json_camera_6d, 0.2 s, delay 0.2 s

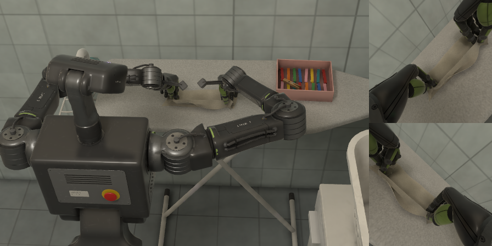R 140 -85 1953, 3 67 74, -8 -74 67, 0, tips 9 37 125, 17 49 125, 4 52 126, -13 47 122, -27 49 109. L -44 -87 1973, 7 67 74, -34 72 -61, 0, tips 11 -57 121, 28 -50 126, 4 -72 124, -12 -55 121, -28 -57 109. Camera 2268, -5 -69 -72
{"right": {"position": [0.140, -0.085, 1.953], "rotation": [-0.996, 0.079, -0.037, -0.084, -0.738, 0.669], "gripper": 0.000, "thumb": [0.009, 0.037, 0.125], "index": [0.017, 0.049, 0.125], "middle": [0.004, 0.052, 0.126], "ring": [-0.013, 0.047, 0.122], "little": [-0.027, 0.049, 0.109]}, "left": {"position": [-0.044, -0.087, 1.973], "rotation": [0.937, 0.211, -0.278, -0.341, 0.716, -0.609], "gripper": 0.000, "thumb": [0.011, -0.057, 0.121], "index": [0.028, -0.050, 0.126], "middle": [0.004, -0.072, 0.124], "ring": [-0.012, -0.055, 0.121], "little": [-0.028, -0.057, 0.109]}}

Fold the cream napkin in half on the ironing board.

{"right": {"position": [0.144, -0.076, 1.979], "rotation": [-0.996, 0.082, -0.027, -0.078, -0.736, 0.673], "gripper": 0.000, "thumb": [0.018, 0.062, 0.116], "index": [0.019, 0.036, 0.120], "middle": [0.005, 0.044, 0.122], "ring": [-0.013, 0.048, 0.122], "little": [-0.028, 0.050, 0.109]}, "left": {"position": [-0.049, -0.078, 1.997], "rotation": [0.938, 0.216, -0.271, -0.342, 0.712, -0.614], "gripper": 0.000, "thumb": [0.017, -0.069, 0.115], "index": [0.020, -0.036, 0.120], "middle": [0.004, -0.070, 0.123], "ring": [-0.012, -0.055, 0.121], "little": [-0.028, -0.058, 0.109]}}
